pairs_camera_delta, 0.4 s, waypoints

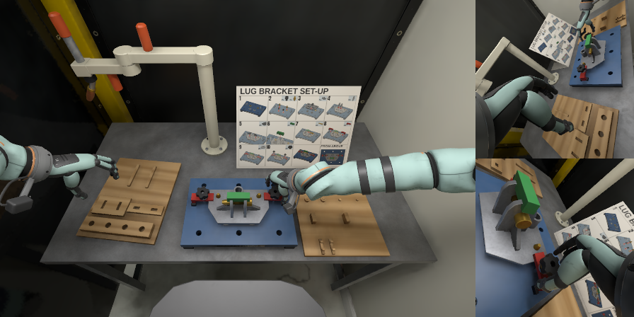R 116 104 673, 1 63 78, -56 -64 52, 39, tips 13 5 105, 13 75 106, 5 37 63. L -316 59 499, 1 63 78, -64 60 -48, 60, tips 13 -3 104, 20 -75 105, 5 -76 105. Base. Head 0 50. Camera 690, 0 -62 -78

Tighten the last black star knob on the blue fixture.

R: position x=-1 y=+0 z=+0 rotation rx=+0.1 ry=-31.2 rz=-38.5 grip=-14 thumb thumb_x=+1 thumb_y=+15 thumb_z=-1 index index_x=+1 index_y=-15 index_z=-1 middle middle_x=+0 middle_y=+0 middle_z=-2 | L: position x=+0 y=+0 z=+0 grip=+1 thumb thumb_x=+0 thumb_y=+0 thumb_z=+0 index index_x=+0 index_y=+0 index_z=+0 middle middle_x=+0 middle_y=+1 middle_z=+0 | base forward=+0 left=+0 turn_left=+0.0
